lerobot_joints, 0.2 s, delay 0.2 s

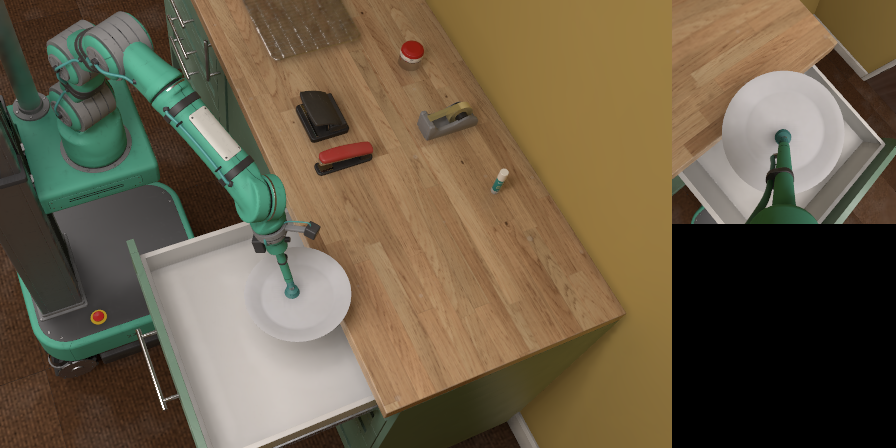R joints 65 14 22 79 -13 54 131, 343 -598 955, 16 -30 -94, -52 -83 18, 0. Torso joints 480. Camera 9 -1203 2485, 28 42 -87, 91 -40 10
{"j1.pos": 65.1, "j2.pos": 13.8, "j3.pos": 21.8, "j4.pos": 78.5, "j5.pos": -13.0, "j6.pos": 53.9, "j7.pos": 130.6, "grip.pos": 0, "t1.pos": 480.0}

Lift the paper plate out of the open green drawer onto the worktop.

{"j1.pos": 57.5, "j2.pos": 23.5, "j3.pos": 17.5, "j4.pos": 67.6, "j5.pos": -16.6, "j6.pos": 61.7, "j7.pos": 132.0, "grip.pos": 0, "t1.pos": 480.0}
